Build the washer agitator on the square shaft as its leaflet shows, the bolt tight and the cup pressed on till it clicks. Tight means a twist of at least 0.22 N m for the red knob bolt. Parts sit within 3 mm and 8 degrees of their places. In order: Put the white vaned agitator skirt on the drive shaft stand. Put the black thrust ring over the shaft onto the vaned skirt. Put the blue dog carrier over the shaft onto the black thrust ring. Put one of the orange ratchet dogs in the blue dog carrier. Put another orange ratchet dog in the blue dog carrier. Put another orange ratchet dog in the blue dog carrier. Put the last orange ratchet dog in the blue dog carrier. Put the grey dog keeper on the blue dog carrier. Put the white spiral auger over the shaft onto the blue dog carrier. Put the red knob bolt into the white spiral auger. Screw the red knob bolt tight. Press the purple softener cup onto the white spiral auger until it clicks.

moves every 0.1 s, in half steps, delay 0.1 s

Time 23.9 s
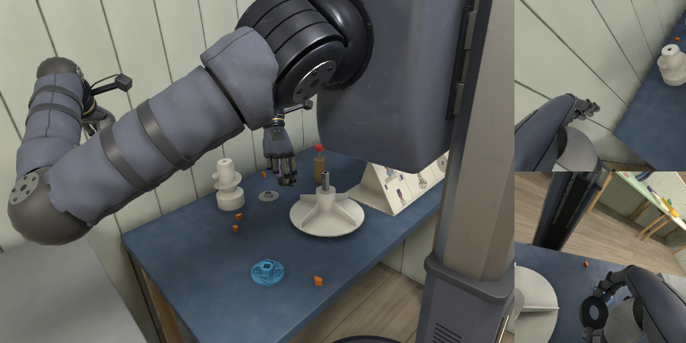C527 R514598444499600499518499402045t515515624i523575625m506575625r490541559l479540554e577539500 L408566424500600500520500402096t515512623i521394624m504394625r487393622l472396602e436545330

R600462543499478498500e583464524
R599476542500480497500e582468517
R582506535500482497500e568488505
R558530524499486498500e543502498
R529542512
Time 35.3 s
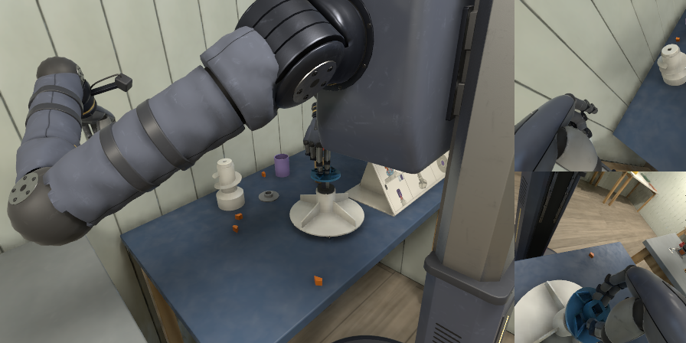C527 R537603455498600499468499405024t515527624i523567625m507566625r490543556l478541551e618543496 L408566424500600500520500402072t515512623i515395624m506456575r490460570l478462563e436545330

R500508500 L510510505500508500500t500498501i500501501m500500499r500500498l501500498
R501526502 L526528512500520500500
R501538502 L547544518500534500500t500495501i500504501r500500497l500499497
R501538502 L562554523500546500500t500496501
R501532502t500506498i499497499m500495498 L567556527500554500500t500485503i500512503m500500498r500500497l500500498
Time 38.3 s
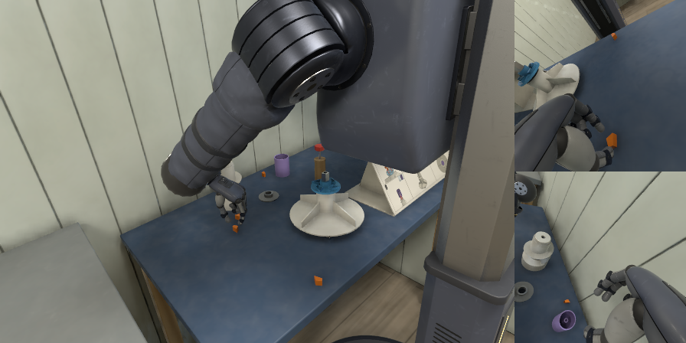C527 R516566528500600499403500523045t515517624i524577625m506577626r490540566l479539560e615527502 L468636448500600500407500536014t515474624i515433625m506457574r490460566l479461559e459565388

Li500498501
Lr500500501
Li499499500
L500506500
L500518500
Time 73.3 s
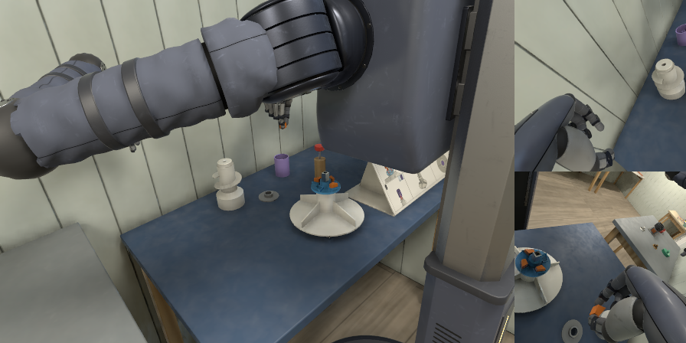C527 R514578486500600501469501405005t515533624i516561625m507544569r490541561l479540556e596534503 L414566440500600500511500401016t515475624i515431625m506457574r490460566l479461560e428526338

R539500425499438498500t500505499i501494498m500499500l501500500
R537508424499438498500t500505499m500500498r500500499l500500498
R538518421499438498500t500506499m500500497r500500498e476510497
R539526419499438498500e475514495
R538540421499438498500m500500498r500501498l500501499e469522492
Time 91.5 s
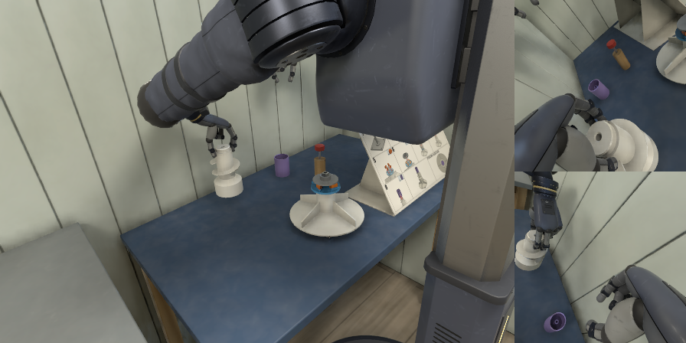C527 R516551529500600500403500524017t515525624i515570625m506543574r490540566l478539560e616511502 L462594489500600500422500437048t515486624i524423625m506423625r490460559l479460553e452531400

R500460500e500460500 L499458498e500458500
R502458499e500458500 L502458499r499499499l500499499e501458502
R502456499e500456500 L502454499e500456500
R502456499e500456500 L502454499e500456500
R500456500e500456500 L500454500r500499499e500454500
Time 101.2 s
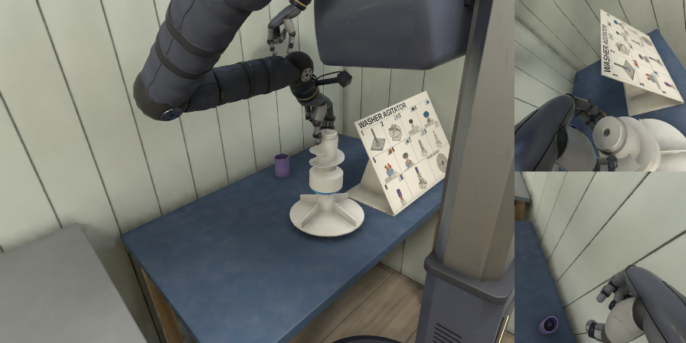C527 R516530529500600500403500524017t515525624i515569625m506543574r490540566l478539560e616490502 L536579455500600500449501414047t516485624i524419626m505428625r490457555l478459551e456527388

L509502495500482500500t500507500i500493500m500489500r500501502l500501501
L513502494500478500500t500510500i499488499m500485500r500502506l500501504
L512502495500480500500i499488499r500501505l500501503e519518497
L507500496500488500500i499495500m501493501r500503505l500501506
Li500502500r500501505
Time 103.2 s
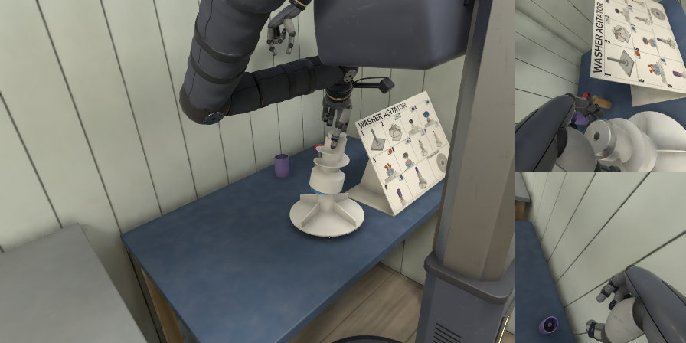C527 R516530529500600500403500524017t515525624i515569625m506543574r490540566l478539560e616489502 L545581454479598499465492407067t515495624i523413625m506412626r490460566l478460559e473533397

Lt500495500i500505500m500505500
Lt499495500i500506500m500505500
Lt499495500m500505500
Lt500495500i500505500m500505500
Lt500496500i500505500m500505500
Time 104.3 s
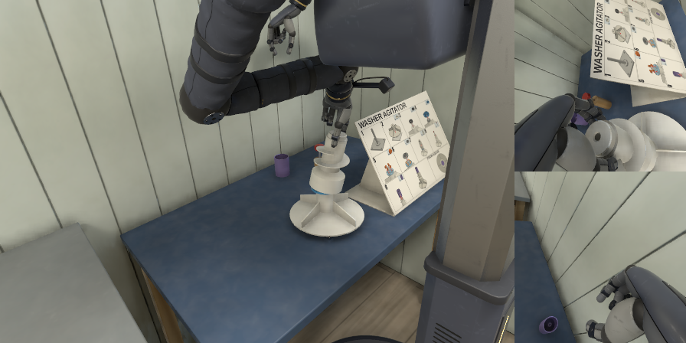C527 R516530529500600500403500524017t515525624i515569625m506543574r490540566l478539560e616489502 L545582454479598499465492407049t515485624i524421625m506421625r490460563l479460557e473533397

Lt501478496i499512498m500512497r500500497
Li499513498r500500497l500500498
Lr500500497l500500498
Lr500500497l500500498
hold
L500498500r500499498l500499498
L490494501500500494500
L480490501501500486500
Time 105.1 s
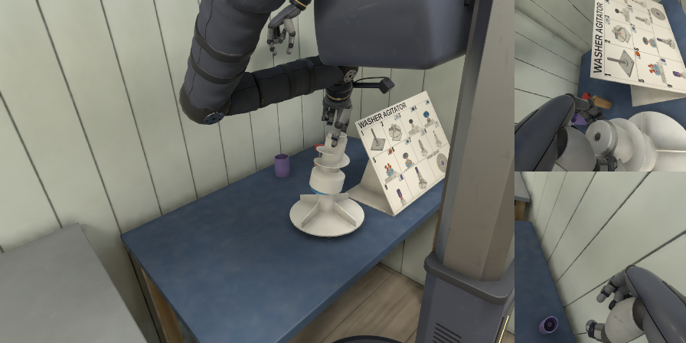C527 R516530529500600500403500524017t515525624i515569625m506543574r490540566l478539560e616489502 L545581454479598499464492407047t515485624i524422625m507422625r491460558l479460553e472533397

R499500498 L472488501499500480500t502479496i499512498m499511498r499499498l500499498
L469488500500500479500
L469490500499500480500t502479495m500513497
L474492501499502480500r500498499
L484494500498510488500
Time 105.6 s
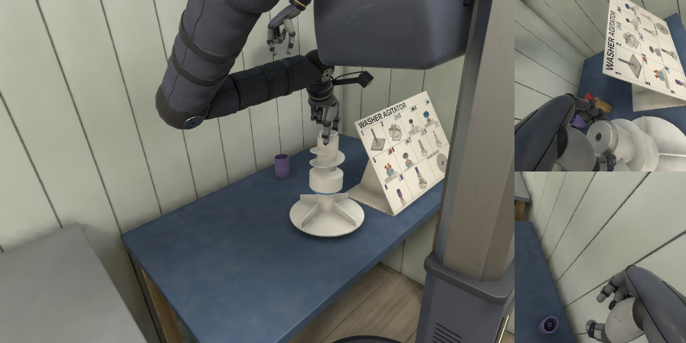C527 R516531529500600500403500524017t515525624i515569625m506543574r490540566l478539560e616490502 L538579454496600500463498407043t515482624i525424625m505423626r490459556l478459551e461532388

L494496500499516496500e479478503
L500498500499512498500
hold
hold
hold
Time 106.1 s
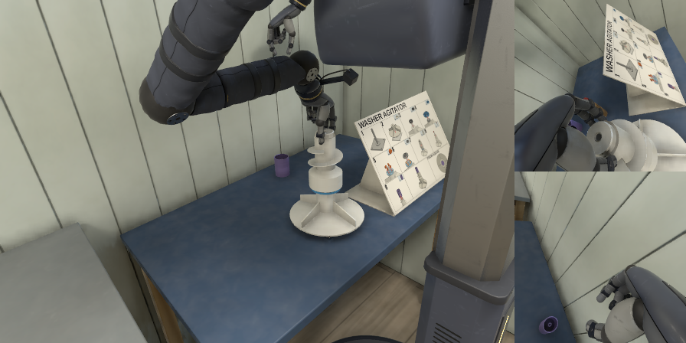C527 R516531529500600500403500524017t515525624i515569625m506543574r490540566l478539560e616489502 L537579455501600499456500410046t515484624i525423625m505423625r490457556l478459551e458529388

Lt501476495m501512497
L500498500
L500496500
L500492500
L500490500
L500490500
hold
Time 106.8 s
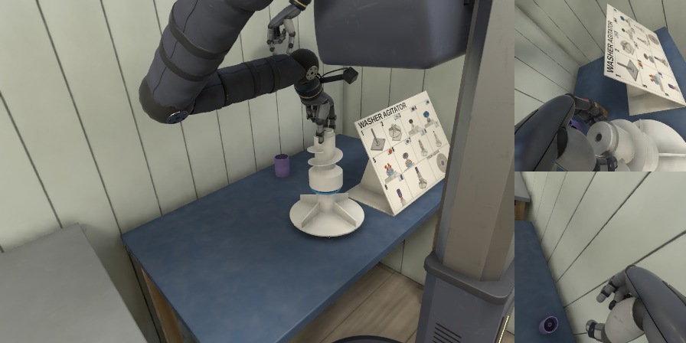C527 R516531529500600500403500524017t515525624i515569625m506543574r490540566l478539560e616489502 L537577455501600499456499410047t515485624i525423625m505423626r490457556l478459551e458528389

hold
hold
L500498497501504502500
L502498496504508502500
L503500497504508502500
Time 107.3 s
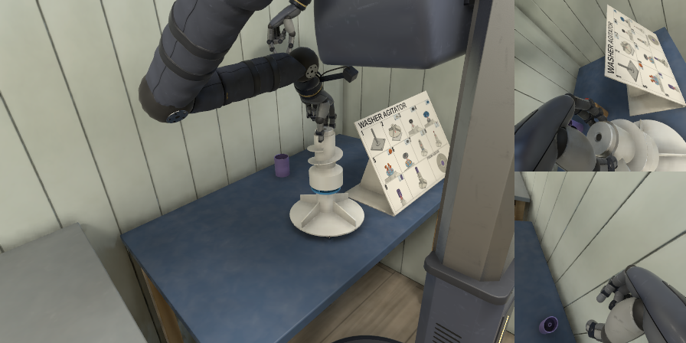C527 R516531529500600500403500524017t515525624i515569625m506543574r490540566l478539560e616489502 L537577455500600500454500411047t515485624i525423625m505423626r490457556l478459551e458528389

L502502499504508502500
hold
hold
hold
L499500498
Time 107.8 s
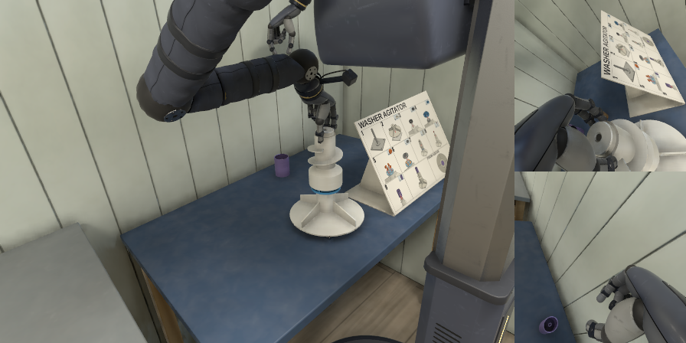C527 R516531529500600500403500524017t515525624i515569625m506543574r490540566l478539560e616489502 L537577455499600502450501413047t515485624i525423625m505423626r490457556l478459551e457527389

hold
L499502498
L499502498
L499504498
L500504500
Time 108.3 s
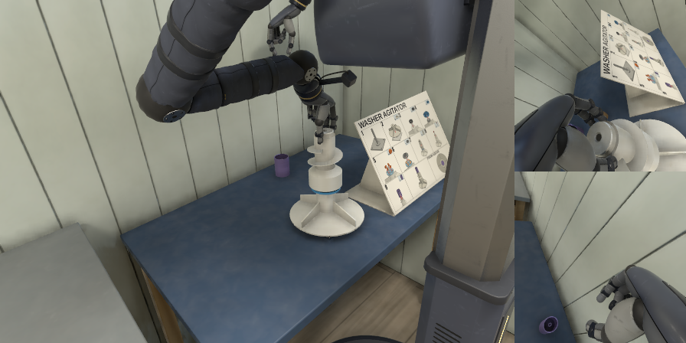C527 R516531529500600500403500524017t515525624i515569625m506543574r490540566l478539560e616489502 L537578454499600502450501413047t515485624i525423625m505423626r490457556l478459551e457528388

hold
hold
L500502500500492500500
L500500500500482500500
L500500497500478500500
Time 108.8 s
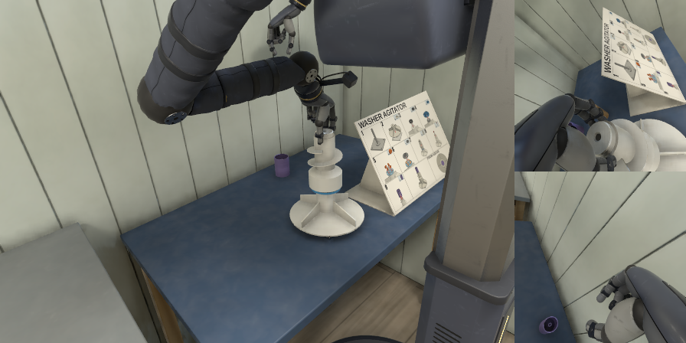C527 R516531529500600500403500524017t515525624i515569625m506543574r490540566l478539560e616489502 L537579454499600502458501409042t514481624i525425625m505423626r490457556l478459551e458530388

L499500498500478500500i497511498m501513496
L499500498498478501500
L500502497498480501500
L500502497500488500500
hold
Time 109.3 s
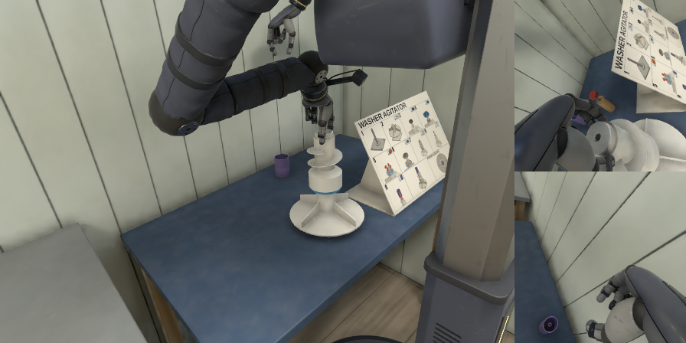C527 R516531529500600500403500524017t515525624i515569625m506543574r490540566l478539560e616489502 L537579454499600502472501404042t514481624i525425625m505424625r490457556l478459551e462534386

L500496500
hold
hold
hold
L503502500
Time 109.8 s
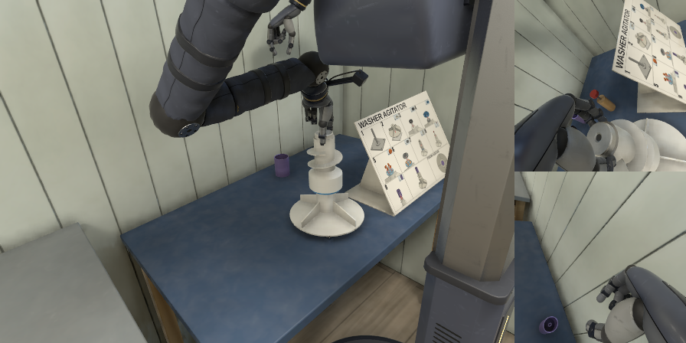C527 R516531529500600500403500524017t515525624i515569625m506543574r490540566l478539560e616489502 L537579454499600502472501404044t514483624i525424625m505423625r490457556l478459551e462534386

L503504500
L502506499
L500506500
L500506500
L502506499
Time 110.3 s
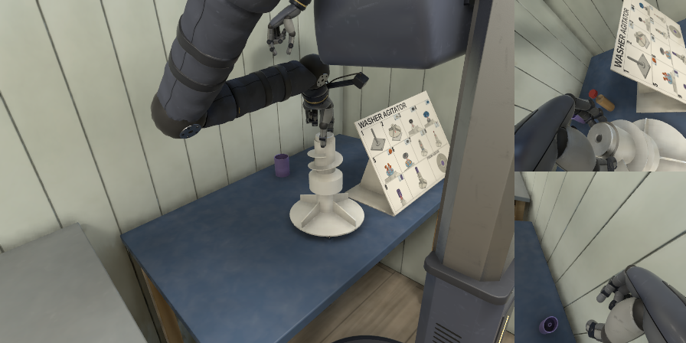C527 R516531529500600500403500524017t515525624i515569625m506543574r490540566l478539560e616489502 L537581454499600502472501404047t514486624i525424625m505423625r490457556l478459551e463535385

hold
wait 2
Rt500499500i500501501m500500501
Rt500491502i500510502m500501510 Lt501474495m501513497
Rt500478502i503521502m499514535
Rt500470499i506530499m498537547
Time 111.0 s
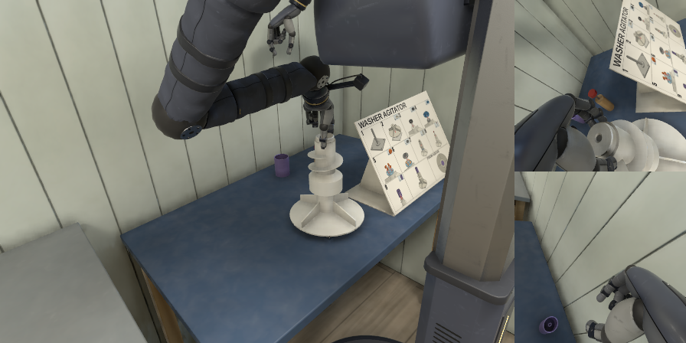C527 R516531529500600500403500524024t515520626i515575627m506543580r490540566l478539560e616489502 L537581454499600502472501404047t514486624i525424625m505423626r490457556l478459551e463535385

Rt500471497i505524498m499553539
Ri506516497m501549519
Ri504507498m502531503
Rm502514499
hold
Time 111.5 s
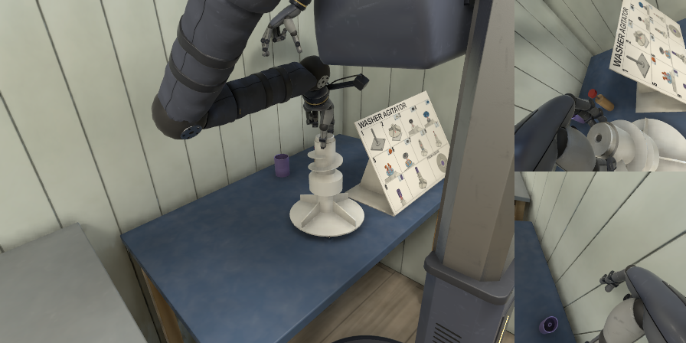C527 R516531529500600500403500524096t515488623i523604625m506603626r490540566l478539560e616489502 L537581454499600502472501404047t513486624i525424625m505423626r490457556l478459551e463535385

Rm500502500
hold
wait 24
R512526492500496500500t500502501i500501500m500498500 L500498500500514500500e485484510
R524554485500490500500t500506501i500497500m500496500 L500500500500526500500t502480497i498509499m501510498
R540578476500484500500m500495500 L498500501500520500500t500493500i499503500m500503500
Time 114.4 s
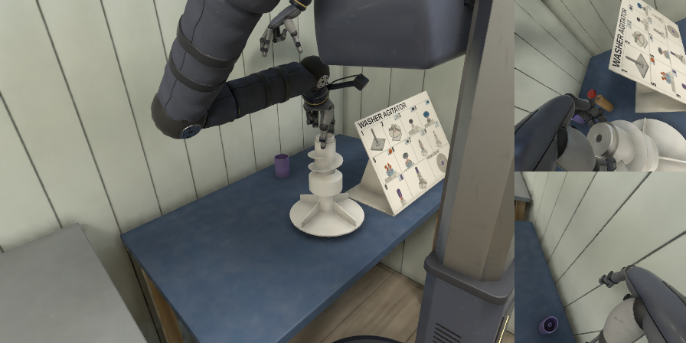C527 R518534528500600500402500522096t515488623i523603625m506606625r490540566l478539560e618491501 L537581454499600502465501406047t513486624i525424625m505423626r490457556l478459551e461532387

R550588473500480500500t500506501i500495500m500492500 Lt500503500i500498500m500498500
R557596468500478500500t500505501i500495500m500495500 L499500498t500506500i500495500m500496500
R555596469500476500500t500507501i500495500m500492500 Lt500506500i500495500m500494500
R552596469500474500500t500509500i500495500m500495500 Lt500508500i500492500m500492500r500501502l500501501
R546596471500474500500i500492500m500492500 L500498500t501508500i500491500m500491500r500503504l501503503
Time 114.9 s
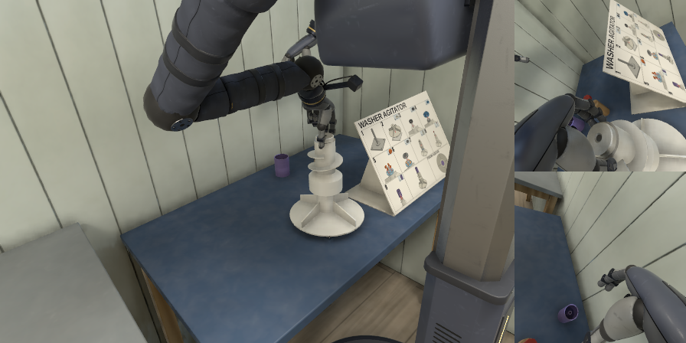C527 R532561520500600501400500500079t515501626i523594625m506594625r490540566l478539560e629496495 L537581454499600502460501408056t513490624i525419625m505418626r490457556l478459551e460531387

R540600473500474500500t500505498i500490500m500490500 L500480500i499493500m501494499r500501505l500502505
R536602477500474500500t500509499e498528491 L497458500r500501503
R530606483500474500500t500501500i501500500m500499500e486538493 L492438499t501500500r500499504l500500502
R522608489500478500500t500506500i500498500m500498500r500500499l501500498e476546494 L479430497500496500500r500500504l500499503
R513602494500482500500t500503500i500497500m500496500r500500501l501500500 L450440490498492501500
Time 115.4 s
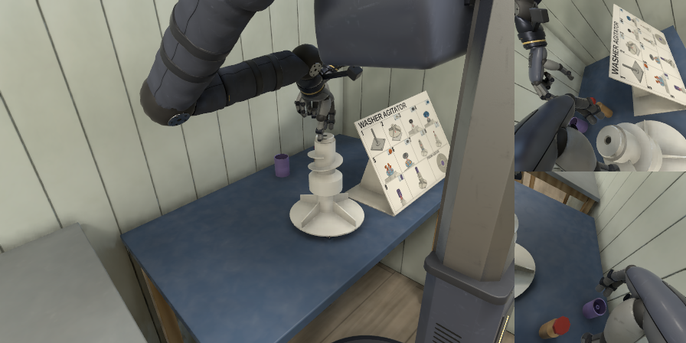C527 R541586515500600500402500479064t515508624i524586625m506586625r490540566l478539560e628505493 L536571454499600502460502408068t515495624i524412625m506412625r490459562l478461556e457527389

R506588498500486500500t500505500 L420458484498490501500
R502566499t500505500i500495500m500495500r500500501l500500501 L402476478500488500500r500500502l501500501
R502546499t500505500i500495500m500495500 L398486476500488500500r500501501
R502524499i500495500 L396494476499488498500r500501501e442464426
R502508499t500503500i500498500r500500499l500500499 L392498479499486498500r500501501l500501501e447460422
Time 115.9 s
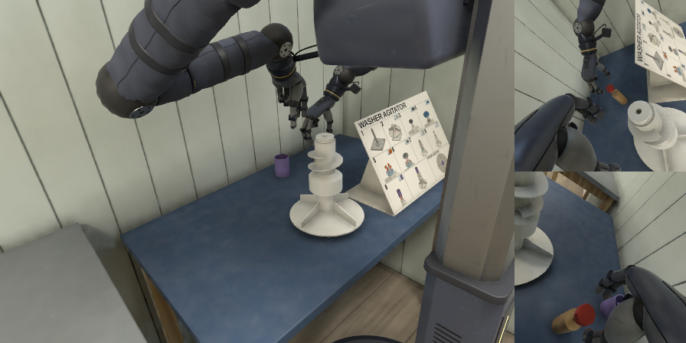C527 R542605514500600500404500471050t515515624i523579625m506579625r490540566l479539560e622515491 L513563449499600502470501405067t515495624i524412625m506412625r490459565l479460559e442519373

Rt500501500i500499500 L392498481500484500500
Rt500503500i500498500m500498500 L394500480500486500500
Rt500500501i500499500m500499500 L394502477497486500500
Rt500499500r500500501l500500501 L396504476498484501500
Rt500499500m500501500 L398504476500482500500
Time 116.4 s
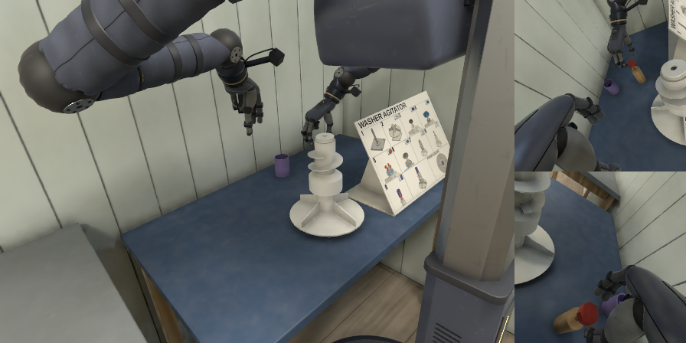C527 R542605514500600500404500471045t515517625i523577625m506577625r490540565l479539559e622515491 L485563443499600501483500401067t515495624i524412625m506412625r490460566l478461559e433509352

L400506478500484500500
L400506478500484500500
L398508476500484500500e493466448
L398508476499484498500
L397506478499484498500
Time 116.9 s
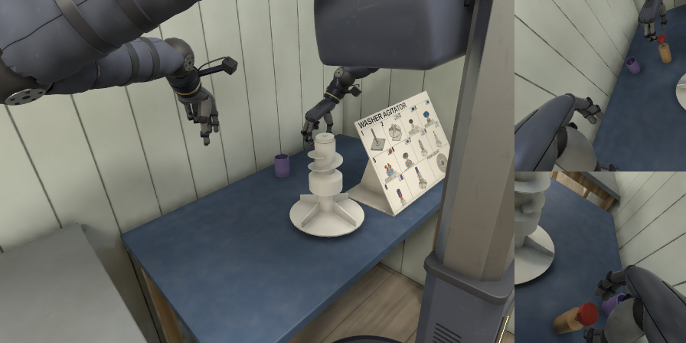C527 R542605514500600500404500471046t515517624i523577625m506578625r490540566l479539560e622515491 L455565436500600500500500400067t515495624i524412625m506412625r490460566l478461559e431501336

L397506475500484500500
L396504473500486500500
L396502473500486500500
L394500474500486500500
L397500475500488500500
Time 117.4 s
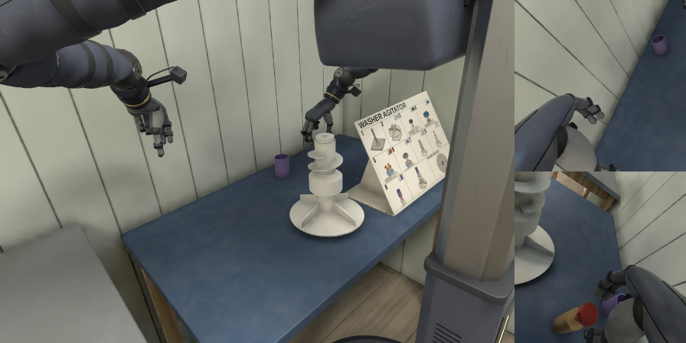C527 R542605514500600500404500471046t515517624i523577625m506578625r490540566l479539560e622515491 L430566430500600500512500401067t515495624i524412625m506412625r490460566l478461559e431496328

L400502475498490501500
L418500481500492500500e497486500
L440498485500494500500e497490503
L468498493
hold
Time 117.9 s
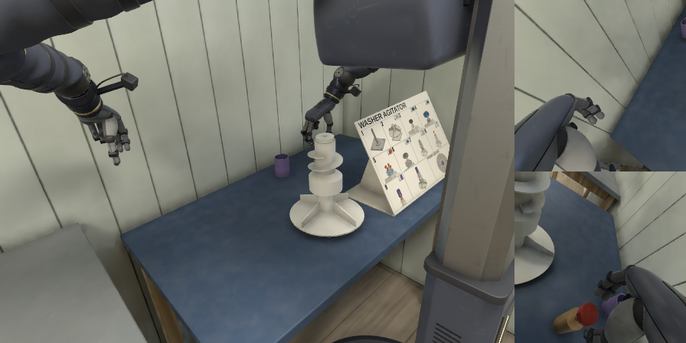C527 R542605514500600500404500471046t515517624i523577625m506578625r490540566l479539560e622515491 L409566424500600500519500402067t515495624i524412625m506412625r490460566l478461559e431494327

L500500500
hold
R500502500500498500500
R499512498
R499524498t500504500i500496500m500496500
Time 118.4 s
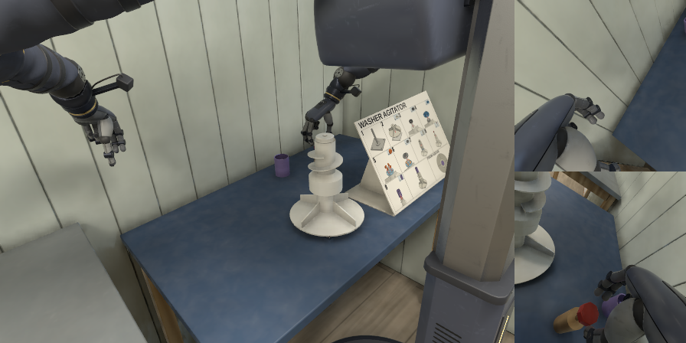C527 R542606514500600500405500470046t515517624i523577625m506578625r490540566l479539560e622516491 L408566424500600500519500402067t515495624i524412625m506412625r490460566l478461559e431494327

R499530498t500505500i500495500m500495500
R499526498t500505500i500495500m500495500
R499516498t500504500i500495500m500495500
Rt500504500i500495500m500495500
Rt500499500i500495500m500495500
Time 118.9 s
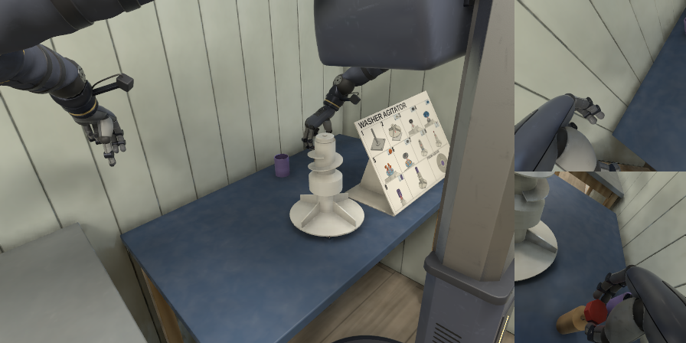C527 R542611514500600500405500470033t515522625i523569626m506570625r490540566l479539560e619519489 L408566424500600500519500402067t515495624i524412625m506412625r490460566l478461559e431494327

Ri500495500m500495500
Ri500499500m500495500
Rm500495500
Rm500497500
Rt501510499i500495499m500497499r500500499l500500499
R502496499t501518497i499491498m500494497r500500497l501500497
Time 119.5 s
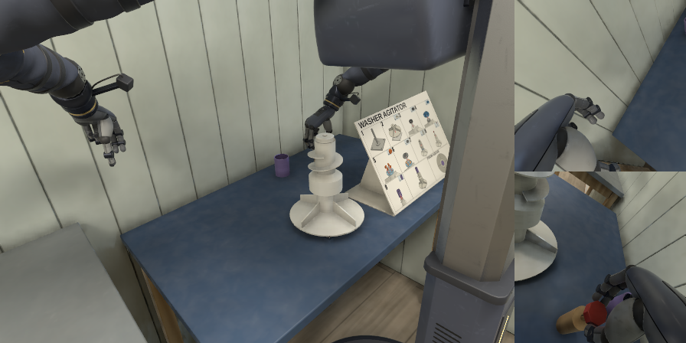C527 R542611514500600500405500470033t515519625i523567626m506565626r490540566l479539560e619519489 L408566424500600500519500402067t515495624i524412625m506412625r490460566l478461559e431494327

R502482499t501522495i499489497m500492496
R500464500t501517496i499492498m500492497r500500497e515472511
R500442500i499491498m500491497r500500497l501500497
R502426499
R502408499t501517496i499490497r500500497
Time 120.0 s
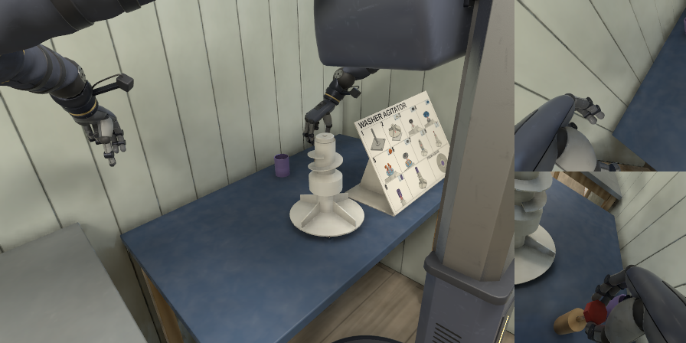C527 R542602514500600500405500470029t515522624i524565626m506565626r490540562l479539556e624512492 L408566424500600500519500402067t515495624i524412625m506412625r490460566l478461559e431494327

R502396499500496500500t502520495i498490497m499490496r500500497l500500498
R499392490500480500500t502522494i498489496m499489495l500500498
R497398479499462498500t502523494i498489497r500501497l500501498
R496410464499450498500l500501498e499468511
R496424456499442498500t502523494e490474513
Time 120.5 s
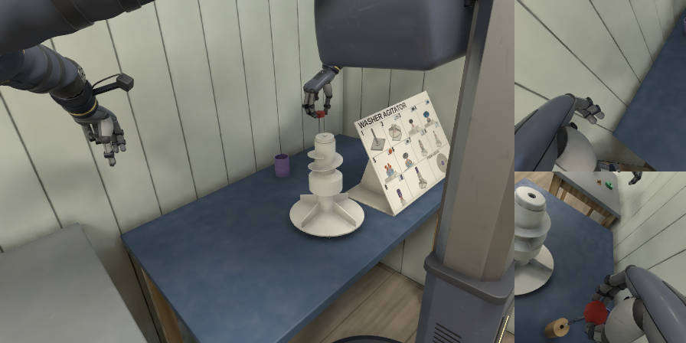C527 R542573509500600501414500449028t515522624i524564625m506564625r491541558l479540552e629500494 L408566424500600500519500402067t515495624i524412625m506412625r490460566l478461559e431494327

R497436450497440500500r499501499l500501499
R497442450497440500500
R497446450498440501500
R496448449500438500500r500501499l500501499
R494452447499438498500
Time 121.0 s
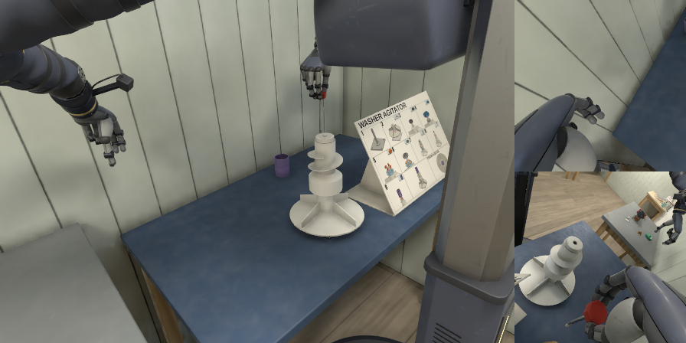C527 R542558496499600501454500411028t515522624i524564626m506564625r490542557l479541551e624498497 L408566424500600500519500402067t515495624i524412625m506412625r490460566l478461559e431494327

R494456447499440498500
R494458447499440498500
R493458446499440498500
R493458446499440498500e448496516
R495458444500440500500e446494514
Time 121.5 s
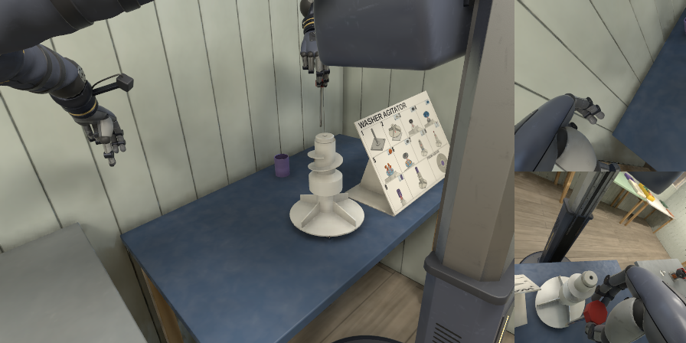C527 R541546482500600501507501400028t515522624i524564626m506564625r490542556l478542551e612498501 L408566424500600500519500402067t515495624i524412625m506412625r490460566l478461559e431493327

R492460441498440501500e442498512
R491462437499440498500e434500512
R491462434499442498500e429484513
R493466430500442500500e431462514
R496476424500446500500e428456511
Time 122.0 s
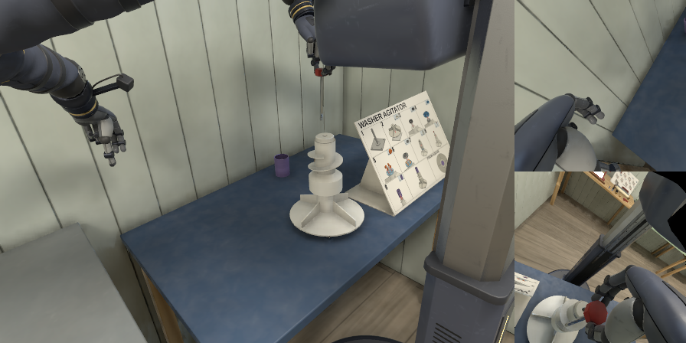C527 R539536465499600500559501419028t515522624i524564626m506564625r490542556l478542551e595494504 L408566424500600500519500402067t515495624i524412625m506412625r490460566l478461559e431494327

R496488427499452498500e426462505
R497512447499464498500e441486498
R498530470499476498500e465508496
R501536489497488500500
R500528497498496501500t502517496i499491497m500492497r500501499
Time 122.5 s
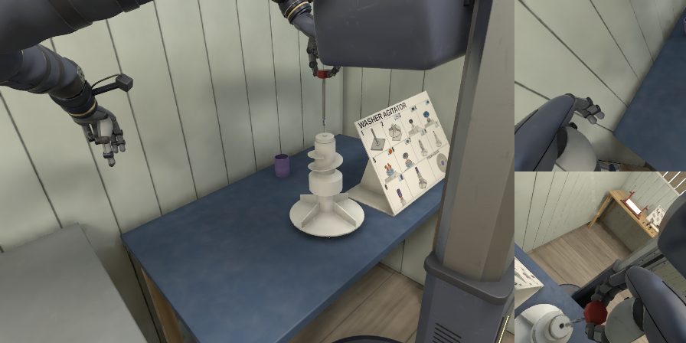C527 R538539453500600500580500440028t515522624i524564626m506564625r490542556l478542551e582491504 L408566424500600500519500402067t515495624i524412625m506412625r490460566l478461559e431494327

R501516502
R500504500
Rt501517496
hold
R500500500
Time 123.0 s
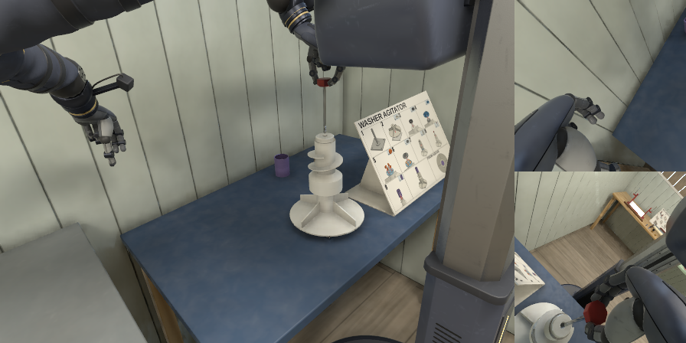C527 R538542453500600500580500440028t515521625i525564625m506564625r490543555l478542551e583492504 L408566424500600500519500402067t515495624i524412625m506412625r490460566l478461559e431494327

R498508501502500499500
R498518501503500497500
R498526501504500499500
R500526500
R500516500
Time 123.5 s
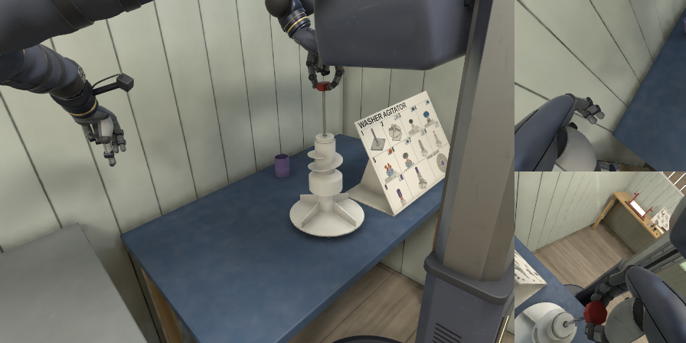C527 R538546454501600502580501440028t515521625i525564625m506564625r490543555l478542551e582495503 L408566424500600500519500402067t515495624i524412625m506412625r490460566l478461559e431494327

hold
hold
hold
R502520499
R503542500
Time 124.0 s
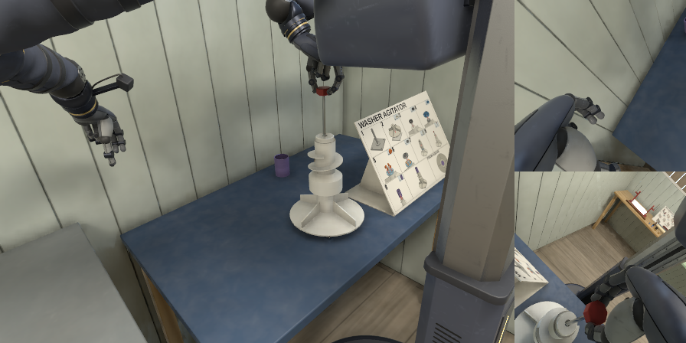C527 R538550453501600502580501440028t515521625i525564625m506564625r490543555l478542551e582496503 L408566424500600500519500402067t515495624i524412625m506412625r490460566l478461559e431494327

R503562500497500500500
R501572502t502520495i498491497
R501572502498500501500t501519496e503528492
R501566502t502521495i498490497m500491497e502522493
R501550502500500503500t502523494i498489497m500490496
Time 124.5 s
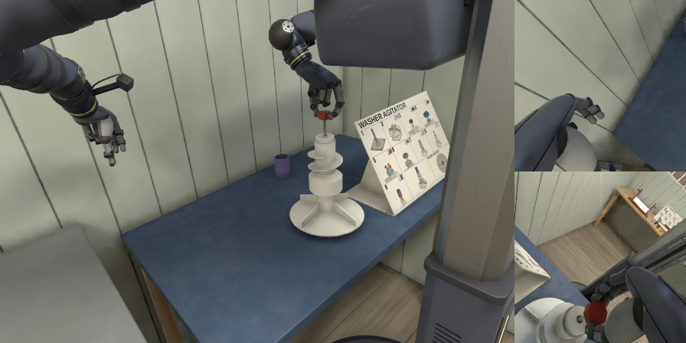C527 R538566454501600500580500440028t515522625i524564625m506564625r490543555l478542551e583504501 L408566424500600500519500402067t515495624i524412625m506412625r490460566l478461559e431494327

R503534500t502524494i498488497
R500524500
R500522500t501517496i498491497m500492497
R500514500
hold
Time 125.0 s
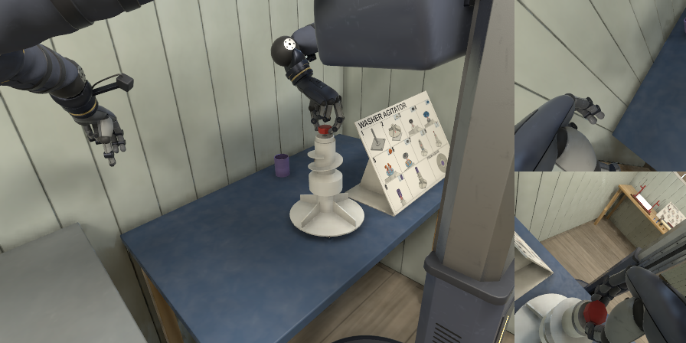C527 R538574454500600500580500440028t515521625i524564625m506565625r490543555l478542551e583507500 L408566424500600500519500402067t515495624i524412625m506412625r490460566l478461559e431494327

Rt502520495i498491497
Rt502517496i498492498
R500498500500508500500
R500498500500546500500
R502498499500586500500
R503498500498606501500e599496502
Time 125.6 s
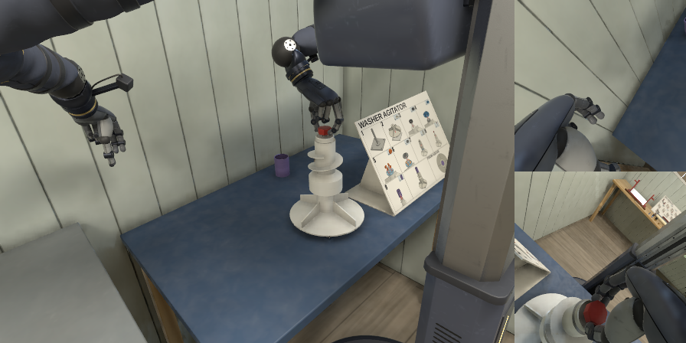C527 R538574454500600500565500424028t515522625i524564626m506565625r490543555l478542551e591507500 L408566424500600500519500402067t515495624i524412625m506412625r490460566l478461559e431494327

R503498500498612501500t502520495i498490497m500491497
R503498500500614500500t503522495i498489497
R504498502500612500500t504524494i498488496m499489496
R504498502501612502500t505523494m499488495e601476480
R504498502501612502500
